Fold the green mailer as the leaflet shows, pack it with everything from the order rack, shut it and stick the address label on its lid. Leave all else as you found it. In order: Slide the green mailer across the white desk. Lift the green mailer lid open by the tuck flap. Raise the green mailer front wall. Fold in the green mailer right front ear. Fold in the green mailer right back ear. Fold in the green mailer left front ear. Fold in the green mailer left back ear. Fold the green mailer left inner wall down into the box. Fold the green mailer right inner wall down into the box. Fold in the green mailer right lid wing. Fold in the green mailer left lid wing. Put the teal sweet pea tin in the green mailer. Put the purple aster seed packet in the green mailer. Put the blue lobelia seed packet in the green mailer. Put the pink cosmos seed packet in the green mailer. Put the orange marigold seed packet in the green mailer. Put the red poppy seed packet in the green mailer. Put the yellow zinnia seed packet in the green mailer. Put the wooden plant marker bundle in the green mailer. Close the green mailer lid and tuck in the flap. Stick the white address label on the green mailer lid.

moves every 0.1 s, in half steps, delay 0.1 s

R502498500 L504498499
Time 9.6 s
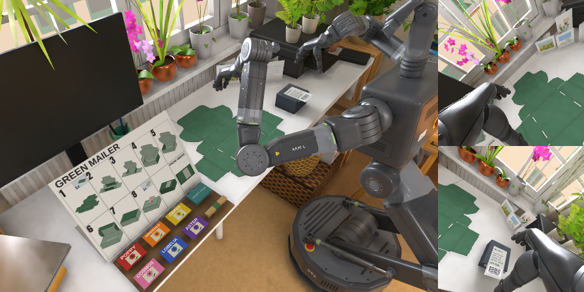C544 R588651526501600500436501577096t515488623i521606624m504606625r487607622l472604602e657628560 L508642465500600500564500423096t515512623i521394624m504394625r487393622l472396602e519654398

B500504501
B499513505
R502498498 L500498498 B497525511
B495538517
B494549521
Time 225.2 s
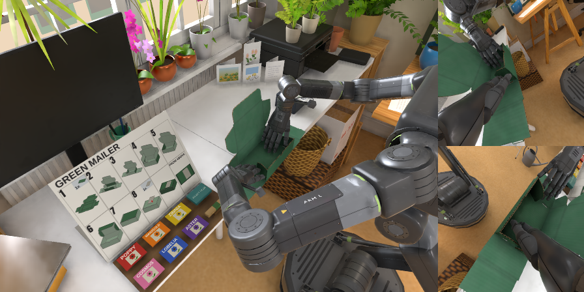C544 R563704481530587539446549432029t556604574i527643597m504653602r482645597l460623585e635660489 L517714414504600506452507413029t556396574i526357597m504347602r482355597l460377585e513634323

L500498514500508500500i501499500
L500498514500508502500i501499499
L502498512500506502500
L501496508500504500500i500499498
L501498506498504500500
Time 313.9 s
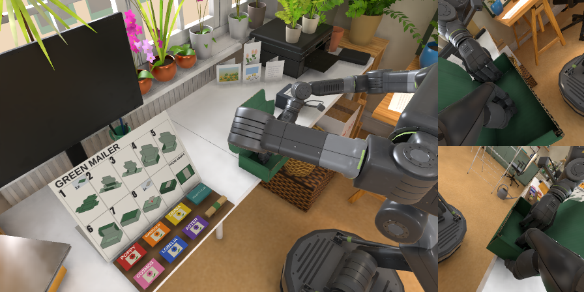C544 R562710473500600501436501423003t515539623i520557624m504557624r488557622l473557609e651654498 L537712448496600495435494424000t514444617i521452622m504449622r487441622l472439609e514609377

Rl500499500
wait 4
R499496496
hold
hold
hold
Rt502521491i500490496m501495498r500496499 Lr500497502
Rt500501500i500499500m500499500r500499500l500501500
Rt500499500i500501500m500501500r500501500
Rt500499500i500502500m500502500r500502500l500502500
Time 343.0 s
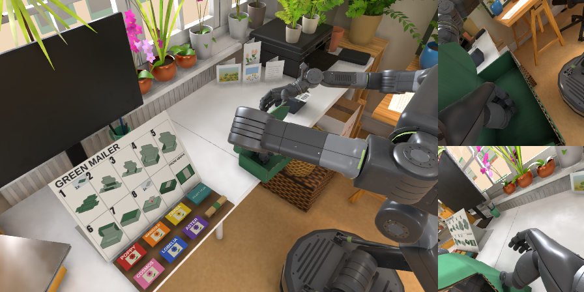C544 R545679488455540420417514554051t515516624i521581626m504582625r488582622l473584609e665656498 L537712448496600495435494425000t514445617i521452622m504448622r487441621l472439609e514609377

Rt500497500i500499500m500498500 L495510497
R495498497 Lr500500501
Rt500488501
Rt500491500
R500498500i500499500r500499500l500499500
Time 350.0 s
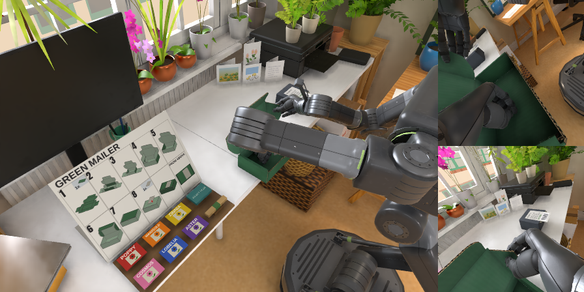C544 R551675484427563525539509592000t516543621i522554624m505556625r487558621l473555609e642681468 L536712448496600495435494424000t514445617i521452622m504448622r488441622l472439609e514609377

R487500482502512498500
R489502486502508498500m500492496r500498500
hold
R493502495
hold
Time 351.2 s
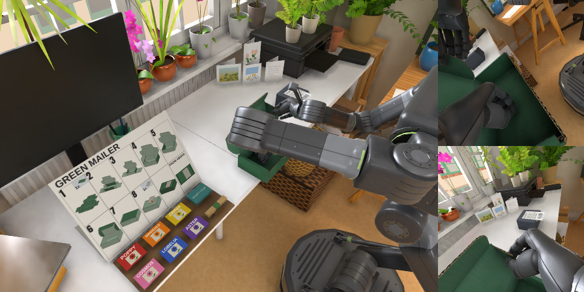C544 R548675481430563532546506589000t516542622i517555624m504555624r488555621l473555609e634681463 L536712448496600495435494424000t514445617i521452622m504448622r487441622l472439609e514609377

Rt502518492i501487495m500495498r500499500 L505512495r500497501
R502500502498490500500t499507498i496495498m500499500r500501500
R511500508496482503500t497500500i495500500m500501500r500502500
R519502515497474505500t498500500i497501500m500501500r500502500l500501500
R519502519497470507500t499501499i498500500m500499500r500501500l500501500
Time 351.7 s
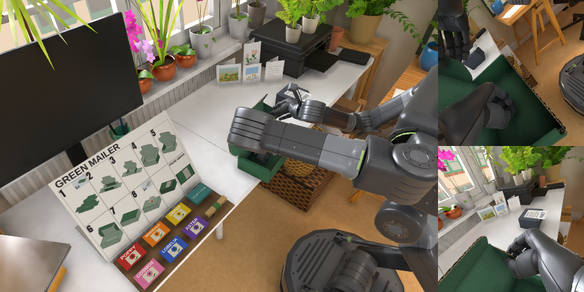C544 R547676481428563528542507590000t517541623i520556625m504555624r488555620l473555609e636681464 L536712448496600495435494424000t514445617i521452622m504448622r487441621l472439609e514609377

R516500524497468507500t499501499i499500499m500500499r500501500e570494543
R514500526495468507500t500499499i499502499m501502499r500503500l500503500
R526496520493468507500t499490500i500509500m501510500r500510500l500509500 Lr500497501
R539494514493468507500t499493501i501505501m500506501r500507500l500507500
R547496513493464505500t499489501i501509501m500508501r500509501l500509500
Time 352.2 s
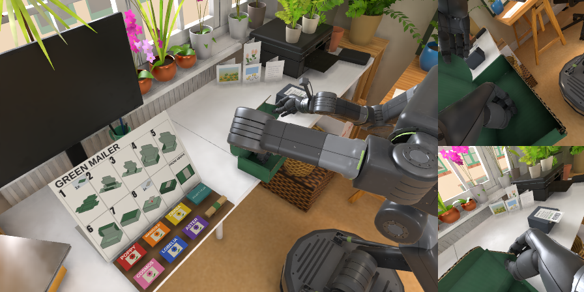C544 R552676485420560505515513598012t515534623i518561624m505562624r488563621l473561609e657679475 L536712448496600495435494424000t514445617i521452622m504449622r487441621l472439609e514609377

R543502515493460505500t500494501i502506501r500504501l500507500e605462547
R533504525493458507500t500490501i502510501m500509501r500507500l500511500
R524504533493458507500t500497501i502503501m500503501r500501500l500504500
R511504543493458507500t500493500i501507500m500506500r500506500l500507500
R502508546491458506500t500498500i500502500m500502500r500502500l500502500
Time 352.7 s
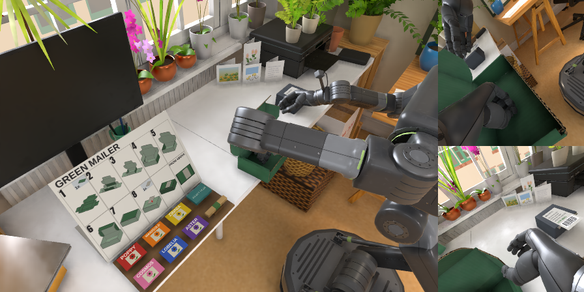C544 R559676488420556478486518597032t515524624i521571626m504571625r488571621l473573609e675671483 L536712448496600495435494424000t514445617i521452622m504449622r488441621l472439609e514609377

R489508546491460508500t500493500i500507500m500507500r500507500l500507500
R482508539491460508500t500493500i500505500m500506500r500507500l500506500
R477506532493460507500
R474508527493458505500
R473508519493460505500l500501500e466454538
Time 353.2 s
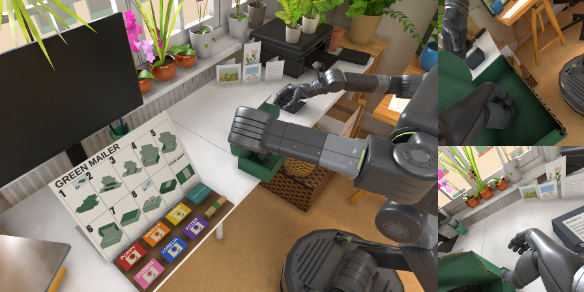C544 R557678497431548446451523584049t515515624i521579626m504579625r488580622l473581609e681655496 L537712448496600495435493424000t514445617i521452622m504448622r488441621l472439609e514609378

R470508513493460507500
R468506505493460507500
R471502495493462507500
R480498491495474505500
R490498491
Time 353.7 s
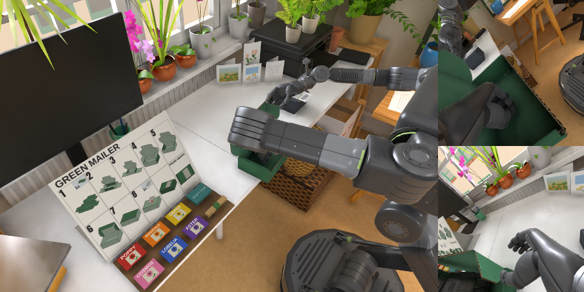C544 R552679498448541426428524564049t515514624i521579626m504579625r488580622l472582609e671653499 L537712448496600495435493424000t514445617i521452622m504448622r488441621l472439609e514609378

hold
hold
Lr499498502
hold
R500498498502498502500t500499500i500501500m500501500l500501500
R495496497505494507500
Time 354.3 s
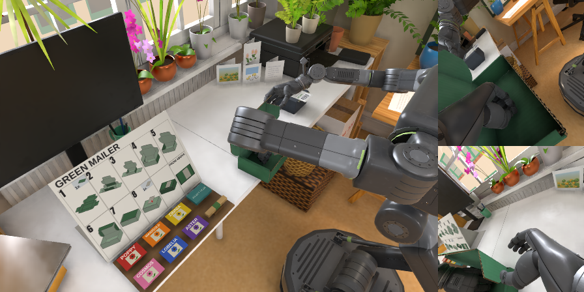C544 R551679497451540422424524560049t515514624i521579626m504579625r488580622l472582609e669654498 L537712448496600495435494424000t514445617i521452622m504448622r487441622l472439609e514609378

R489494494510490513500i500502500m500502500r500501500l500501500
R484494490512488514500t500499500
R484492488512488514500 Lr500496501
R480494479508488511500
R479498469503488506500
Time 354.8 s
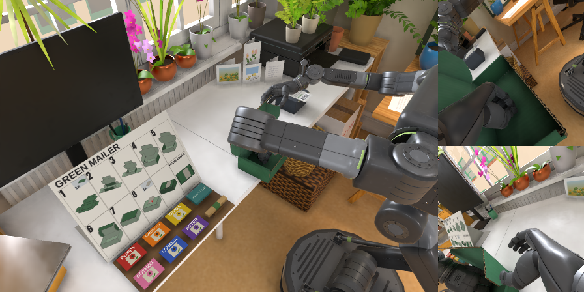C544 R547678495454542422417511554053t515513624i521581626m504581625r488581622l472583609e665658497 L537712448496600495435494424000t514445617i521452622m504448622r487441622l472439609e514609377

R476498465500490500500
R477498469497490496500
R475498472495490497500
R477498471495490497500t501502501i500498500m500497500r500498500l500498500
R481498471495490497500t501508500i500497500m500498500e472496501
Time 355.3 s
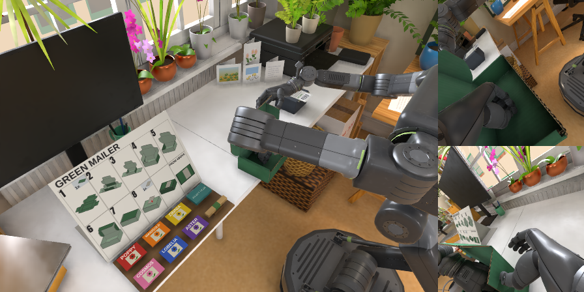C544 R542678488462540417412513547053t514512624i521580626m504580625r488581622l472583609e658659496 L537712448496600495435494424000t514445617i521452622m504448622r487441621l472439609e514609378

R485498472495490497500t502518498i500492499m500496499r500495500l500495500
R488498474497494496500t503531492i500485497m500492498r500495500l500495500
R490500475497498496500t504534490i499482496m500489498r500494500l500494500
R492498477t503529489i499484496m500489498r500494500l500494500
R494498477t502513496i500490498m500495499 Lr500496502
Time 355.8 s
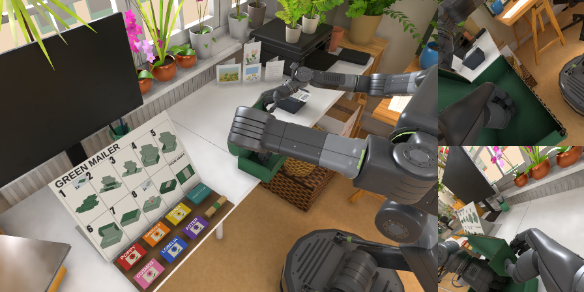C544 R540678483467539414411516542013t516540619i520566623m504570623r488574622l472575609e655658496 L537712448496600495435494424000t514445617i521452622m504448622r487441621l472439609e514609378

R492498475t502513496i500486497m500493500r500494500l500494500
R492500477t503515494i500484496m500493499r500493500l500493500
R490500479t503511496i500489498m500494499r500493500l500493500
R492500479t503506499i500493499m500496500r500495499l500495500
Rt503501501i500496500m500498500r500497499
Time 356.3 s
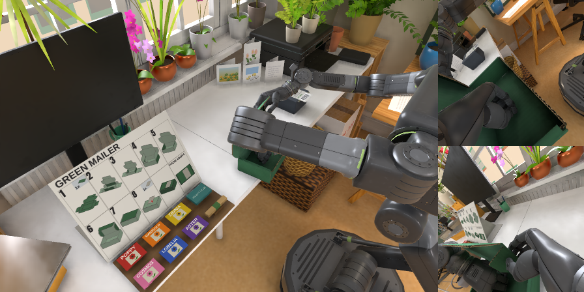C544 R539678481466539415411516543008t514540620i521563624m504565624r487566622l472565609e654659495 L537712448496600495435493424000t514445617i521452622m504449622r488442621l472439609e514609377

Rt503498501i500498500m500499500r500498499 L503510495
Rt503496502i500499500m499500500r500499500 Lr499494502
Rt503494502i500501500m500501500r500500499
Rt503495502r500501500
R498500488t503496501i500501500
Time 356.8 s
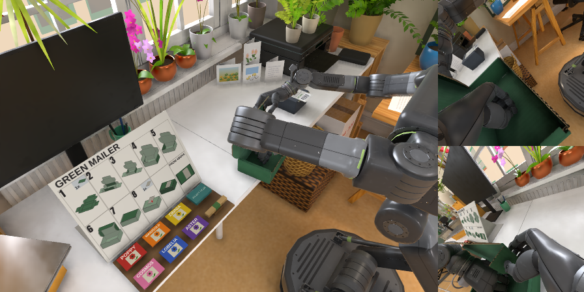C544 R538678480466539414411516543016t514534623i521564625m504566624r487566621l472564609e654659495 L537712448496600495435493424000t514445617i521452622m504448622r488442621l472439609e514609377

Rt502497501r500502501 Lr499494502
R497500494t501500500r500501500
R498500500500498498500t500502500r500499499
R499500508t500501499i500501500m500501500r500500499l500502500 Lr499494502
R503502516500500498500t500500499i500502500m500502500r500502500l500503500
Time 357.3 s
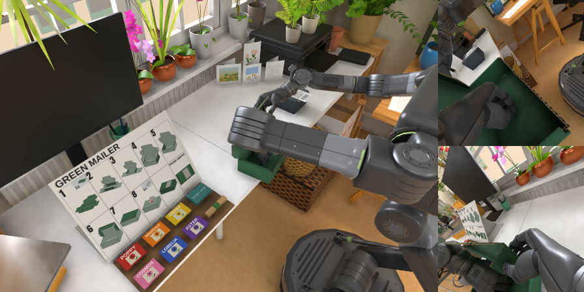C544 R538678480467539414411517542020t515530624i521565625m504566624r487567621l472564609e653659495 L537712448496600495435493424000t514445617i521452622m504448622r488441621l472439609e514609377

R508502525t499501499i500501500m500501500r500501500l500501500 Lr499494502
R513502530t499501500m500501500r500501500l500501500
R518500534t500492500i500506500m500507500r500506500l500509500
R521498531t500484501i500513500m500513500r500512500l501514500
R534496533t501492501i500506501m500506501r500504500l501509500
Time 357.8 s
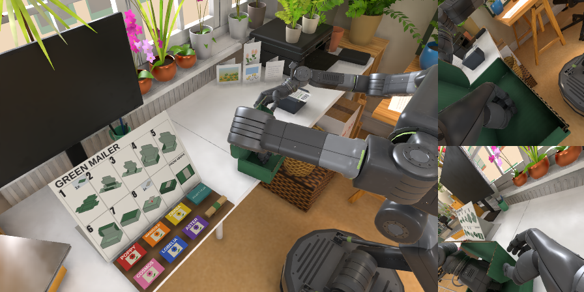C544 R540679486467539414411518542031t515526623i521570625m504572625r487572621l472571610e654658496 L537712448496600495435494424000t514445617i521452622m504448622r487441621l472439609e514609377

R546496533t500492501i500506501m500506501r500505500l500508500
R545496525i500502500m500501500
R527498514m500501500
hold
Ri500501500
